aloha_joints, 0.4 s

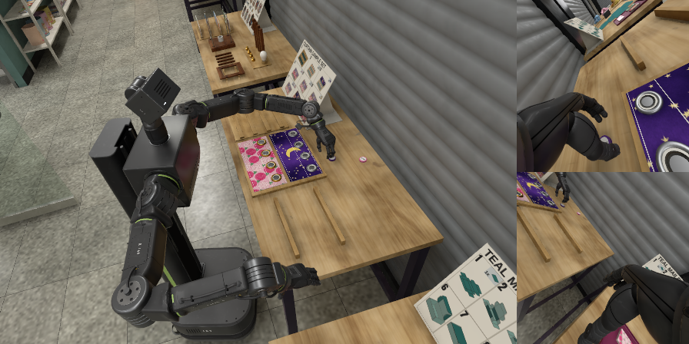R joints 116 88 -107 100 107 -65 -25, 470 -421 198, 0 0 -100, 82 57 0, 81, tips 13 -10 103, 18 89 104, 3 89 105, -11 90 102, -24 88 86. L joints 66 49 -69 70 100 -56 -42, 612 272 39, 0 -2 -100, -61 79 -2, 44, tips 13 -11 105, 20 -68 105, 6 -68 105, -8 -34 56, -18 -32 50. Torso joints 696. Base. Camera 499 -860 1065, -12 71 -70, 99 4 -13
[1.149, 0.860, -1.210, 1.222, 1.743, -0.983, -0.740, 0.55, 0.013, -0.011, 0.105, 0.020, -0.068, 0.105, 0.006, -0.068, 0.105, -0.008, -0.034, 0.056, -0.018, -0.032, 0.050, 2.029, 1.542, -1.870, 1.748, 1.870, -1.127, -0.433, 1.00, 0.013, -0.010, 0.103, 0.018, 0.089, 0.104, 0.003, 0.089, 0.105, -0.011, 0.090, 0.102, -0.024, 0.088, 0.086, 0.696, 0.000, 0.000, 0.000]

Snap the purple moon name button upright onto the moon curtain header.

[1.179, 0.661, -1.155, 0.792, 1.837, -1.121, -1.126, 0.55, 0.013, -0.011, 0.105, 0.020, -0.068, 0.105, 0.006, -0.068, 0.105, -0.008, -0.034, 0.056, -0.017, -0.033, 0.050, 2.030, 1.544, -1.870, 1.750, 1.870, -1.129, -0.433, 1.00, 0.013, -0.010, 0.103, 0.018, 0.089, 0.104, 0.003, 0.089, 0.105, -0.011, 0.090, 0.102, -0.024, 0.088, 0.086, 0.696, 0.000, 0.000, 0.000]
